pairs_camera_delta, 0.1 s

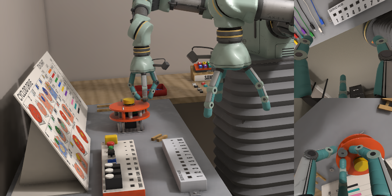R -10 -6 1683, 5 97 23, -82 18 -54, 32, tips 0 -24 146, 21 12 146, -21 12 147. L 199 15 1112, 6 97 24, -21 -22 95, 142, tips 0 82 147, 71 -41 147, -71 -41 147. Base. Camera 494, -6 -97 -23

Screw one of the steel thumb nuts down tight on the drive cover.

R: position x=+0 y=+2 z=+0 grip=-8 thumb thumb_x=+0 thumb_y=+4 thumb_z=+0 index index_x=-3 index_y=-2 index_z=+0 middle middle_x=+4 middle_y=-2 middle_z=+0 | L: position x=+0 y=+0 z=+0 rotation rx=+0.0 ry=+0.0 rz=-0.1 | base forward=+0 left=+0 turn_left=+0.0
